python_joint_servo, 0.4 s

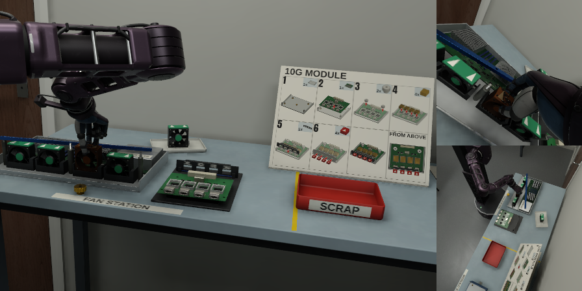R joints 91 52 -114 122 38 -64 89, 482 -155 76, 0 0 -100, 100 -1 0, 19, tips 13 22 104, 20 54 105, 5 54 106, -8 34 49, -18 33 44. Torso joints 704. Base. Camera -511 -631 447, 94 15 -31, 17 -98 5
arm.servo_j([1.587, 0.904, -1.984, 2.129, 0.660, -1.120, 1.554])
arm.gripper.move(0.019)
arm.move_thumb(0.013, 0.022, 0.104)
arm.move_index(0.020, 0.054, 0.105)
arm.move_middle(0.005, 0.054, 0.106)
arm.move_ring(-0.008, 0.034, 0.049)
arm.move_little(-0.018, 0.033, 0.044)
torso.move(0.704)
base.move(0.000, 0.000, 0.000)

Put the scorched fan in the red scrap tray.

arm.servo_j([1.600, 0.907, -1.977, 2.135, 0.680, -1.126, 1.543])
arm.gripper.move(0.004)
arm.move_thumb(0.015, 0.049, 0.094)
arm.move_index(0.018, 0.041, 0.101)
arm.move_middle(0.004, 0.040, 0.099)
arm.move_ring(-0.009, 0.035, 0.047)
arm.move_little(-0.018, 0.035, 0.043)
